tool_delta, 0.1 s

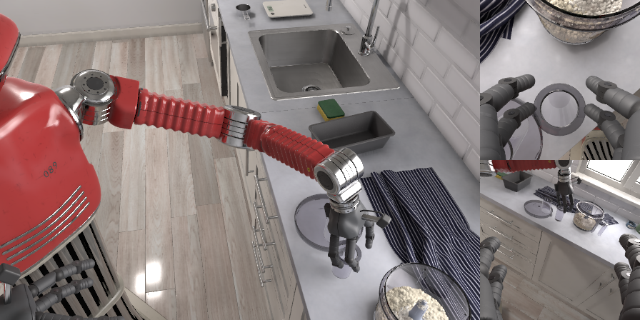R -213 596 291, 81 39 43, 55 -29 -78, 126, tips 18 -74 147, 18 74 147, -18 74 147, -18 -74 147. L 262 809 511, 28 94 -19, -56 0 -83, 55, tips 18 36 146, 18 -35 147, -18 -38 147, -18 38 147. Camera 922, 0 71 71, 100 0 0

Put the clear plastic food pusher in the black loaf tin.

R500500500500500500500 L513499461500500500501t500500500i500499500m500502500r500498500
